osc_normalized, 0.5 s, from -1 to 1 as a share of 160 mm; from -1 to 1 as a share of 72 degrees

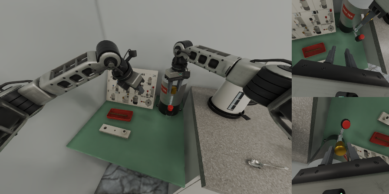R 576 -107 267, 0 0 -100, -40 92 0, 42. L 490 73 319, 43 -30 -85, -57 -82 0, 29. Base. Head 5 40. Camera 125 7 582, 76 7 -64, 9 -100 0

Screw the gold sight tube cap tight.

[0.000, 0.001, 0.001, 0.001, 0.000, 0.005, 1.00, 0.000, 0.000, 0.000, 0.000, 0.000, 0.000, 0.46, 0.000, 0.000, 0.000, 0.000, 0.000]
